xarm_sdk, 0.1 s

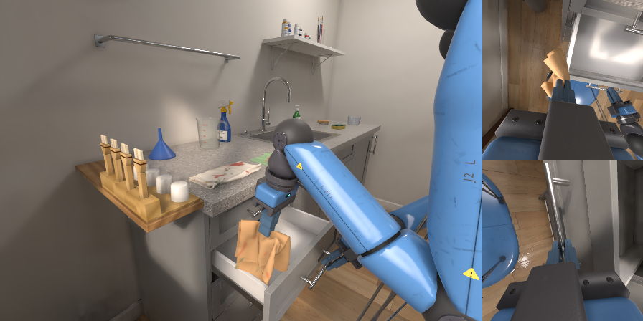R 272 -87 653, 60 28 -75, 78 0 62, 12. L 335 184 892, 21 1 -98, 2 -100 0, 3. Base. Camera 78 554 1199, 64 -70 -31, -73 -68 1
right.set_servo_cartesian([272.3, -87.1, 652.7, 140.5, -12.5, 100.4])
right.set_gripper_position(105)
left.set_servo_cartesian([335.3, 183.7, 891.7, -179.9, -12.0, 1.0])
left.set_gripper_position(31)
base.move(0.0, 0.0, 0.0)

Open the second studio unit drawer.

right.set_servo_cartesian([273.4, -83.2, 654.3, 140.1, -13.5, 100.1])
right.set_gripper_position(0)
left.set_servo_cartesian([335.0, 184.8, 891.7, -180.0, -12.0, 1.0])
left.set_gripper_position(0)
base.move(0.0, 0.2, 0.0)
